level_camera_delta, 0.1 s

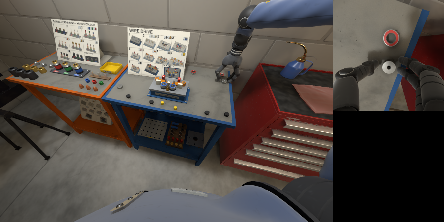R 403 513 706, 0 100 0, 100 0 -5, 50, tips 0 -37 177, 15 35 178, -15 35 178. Base. Camera 535, 0 77 63, 100 0 0

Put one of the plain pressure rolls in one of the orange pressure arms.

R500501500500500500490t500505500i500495500m500495500 B500500500
